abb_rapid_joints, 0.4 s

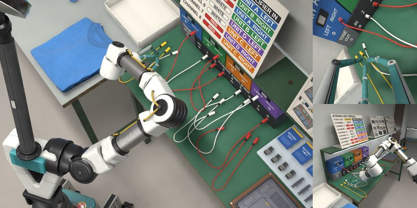R joints -20 134 51 119 -113 75 96, 695 -259 47, 70 -30 -64, -59 26 -77, 14, tips 0 -14 200, 12 7 199, -11 7 200. Torso joints 120. Base. Camera -341 -785 1829, 41 22 -89, 33 -94 -9
MoveAbsJ [-20.5,134.3,51.2,119.4,-112.8,74.8,96.0], vmax, fine, tool0;
g_MoveTo 14.0;
Set_thumb [0.0,-13.5,199.7];
Set_index [11.5,6.6,199.2];
Set_middle [-11.4,6.8,199.6];
Set_torso [119.8];
Set_base [0.0,0.0,0.0];

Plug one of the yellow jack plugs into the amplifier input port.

MoveAbsJ [-23.9,134.9,49.7,111.6,-114.5,69.8,91.6], vmax, fine, tool0;
g_MoveTo 18.2;
Set_thumb [0.0,-15.5,199.7];
Set_index [13.5,7.6,199.2];
Set_middle [-13.4,7.8,199.6];
